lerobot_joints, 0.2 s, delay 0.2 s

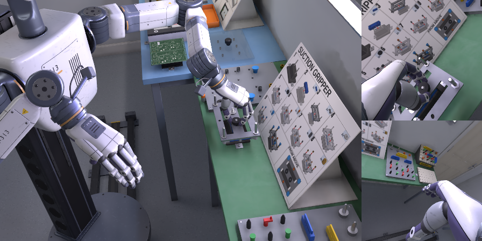R joints 89 63 -55 123 76 -99 54, 478 -263 1128, 0 0 -100, 100 0 0, 96, tips 15 -12 123, 21 106 124, 4 106 125, -13 107 122, -28 104 102. L joints 79 54 -88 114 46 -76 77, 563 223 899, 0 0 -100, -98 -18 0, 20, tips 17 -29 124, 25 -64 125, 6 -64 124, -10 -41 61, -21 -40 55. Torso joints 657. Base. Camera 934 -709 1754, -40 65 -64, 89 45 -10
{"right_j1.pos": 88.9, "right_j2.pos": 63.2, "right_j3.pos": -54.8, "right_j4.pos": 123.1, "right_j5.pos": 76.5, "right_j6.pos": -98.9, "right_j7.pos": 53.7, "right_grip.pos": 100, "right_thumb_x.pos": 15.0, "right_thumb_y.pos": -12.0, "right_thumb_z.pos": 123.1, "right_index_x.pos": 21.1, "right_index_y.pos": 105.7, "right_index_z.pos": 124.2, "right_middle_x.pos": 4.0, "right_middle_y.pos": 106.2, "right_middle_z.pos": 125.3, "right_ring_x.pos": -12.5, "right_ring_y.pos": 106.7, "right_ring_z.pos": 121.6, "right_little_x.pos": -28.1, "right_little_y.pos": 104.4, "right_little_z.pos": 102.2, "left_j1.pos": 79.3, "left_j2.pos": 53.6, "left_j3.pos": -88.2, "left_j4.pos": 114.0, "left_j5.pos": 45.7, "left_j6.pos": -75.9, "left_j7.pos": 76.8, "left_grip.pos": 21, "left_thumb_x.pos": 17.2, "left_thumb_y.pos": -29.3, "left_thumb_z.pos": 123.6, "left_index_x.pos": 24.8, "left_index_y.pos": -63.8, "left_index_z.pos": 124.8, "left_middle_x.pos": 6.1, "left_middle_y.pos": -64.4, "left_middle_z.pos": 124.3, "left_ring_x.pos": -9.8, "left_ring_y.pos": -40.6, "left_ring_z.pos": 61.4, "left_little_x.pos": -20.9, "left_little_y.pos": -39.5, "left_little_z.pos": 55.3, "t1.pos": 656.7, "forward.pos": 0.0, "left.pos": 0.0, "turn_left.pos": 0.0}

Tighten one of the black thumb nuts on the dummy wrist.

{"right_j1.pos": 89.0, "right_j2.pos": 63.4, "right_j3.pos": -54.7, "right_j4.pos": 123.2, "right_j5.pos": 76.7, "right_j6.pos": -98.9, "right_j7.pos": 53.7, "right_grip.pos": 100, "right_thumb_x.pos": 14.9, "right_thumb_y.pos": -11.9, "right_thumb_z.pos": 123.1, "right_index_x.pos": 21.1, "right_index_y.pos": 105.6, "right_index_z.pos": 124.3, "right_middle_x.pos": 3.9, "right_middle_y.pos": 106.2, "right_middle_z.pos": 125.3, "right_ring_x.pos": -12.6, "right_ring_y.pos": 106.7, "right_ring_z.pos": 121.6, "right_little_x.pos": -28.1, "right_little_y.pos": 104.3, "right_little_z.pos": 102.2, "left_j1.pos": 83.9, "left_j2.pos": 60.5, "left_j3.pos": -93.0, "left_j4.pos": 107.9, "left_j5.pos": 72.0, "left_j6.pos": -48.3, "left_j7.pos": 21.3, "left_grip.pos": 3, "left_thumb_x.pos": 15.9, "left_thumb_y.pos": -58.5, "left_thumb_z.pos": 111.8, "left_index_x.pos": 21.8, "left_index_y.pos": -47.0, "left_index_z.pos": 118.9, "left_middle_x.pos": 5.8, "left_middle_y.pos": -49.3, "left_middle_z.pos": 118.7, "left_ring_x.pos": -9.8, "left_ring_y.pos": -41.1, "left_ring_z.pos": 58.1, "left_little_x.pos": -20.8, "left_little_y.pos": -40.0, "left_little_z.pos": 52.1, "t1.pos": 656.2, "forward.pos": 0.1, "left.pos": -0.1, "turn_left.pos": 0.0}
